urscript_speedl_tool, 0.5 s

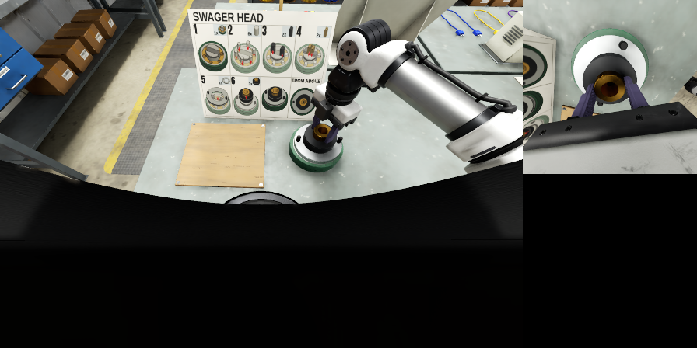R 177 395 339, 0 100 0, 51 0 -86, 50. Base. Head 0 63. Camera 483, 0 89 45, 100 0 0

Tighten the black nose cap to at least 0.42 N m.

speedl(in_tool([0.000, -0.001, 0.000, 0.00, 0.00, 0.41]), a=5)
rq_move(163)
set_base([0.000, 0.000, 0.000])
set_head([0.00, 0.00])
